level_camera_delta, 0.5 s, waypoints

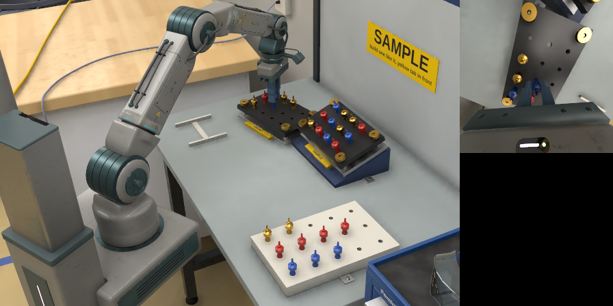R 67 897 1648, -1 100 0, -50 -1 -86, 17. Base. Camera 1782, -4 55 83, 100 7 0

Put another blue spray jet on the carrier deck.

R500520500500500500483 B500500500
